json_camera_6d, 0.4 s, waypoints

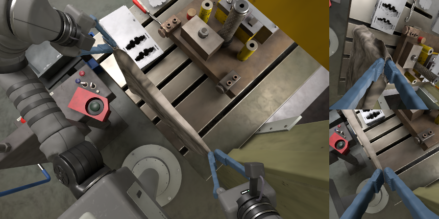R 134 125 500, -19 -38 90, 94 -35 5, 2. L -162 -187 557, 31 -11 94, 57 -77 -28, 2. Camera 947, 0 -19 -98
{"right": {"position": [0.134, 0.125, 0.500], "rotation": [-0.293, -0.858, -0.422, 0.936, -0.347, 0.054], "gripper": 0.002}, "left": {"position": [-0.162, -0.187, 0.557], "rotation": [-0.760, -0.625, 0.178, 0.570, -0.773, -0.281], "gripper": 0.002}}

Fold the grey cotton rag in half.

{"right": {"position": [0.133, 0.126, 0.500], "rotation": [-0.290, -0.857, -0.426, 0.937, -0.344, 0.055], "gripper": 0.004}, "left": {"position": [-0.162, -0.187, 0.556], "rotation": [-0.760, -0.625, 0.177, 0.570, -0.772, -0.281], "gripper": 0.001}}
